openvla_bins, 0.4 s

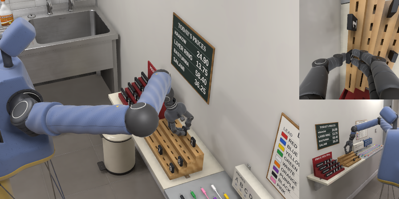R 173 145 2048, 37 65 66, -84 54 -5, 11, tips 0 -17 177, 15 17 179, -15 17 178. Base. Camera 1449, 1 -82 -58

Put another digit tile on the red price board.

128 122 124 128 129 127 0 128 133 125 128 124 126 128 124 126 128 128 128
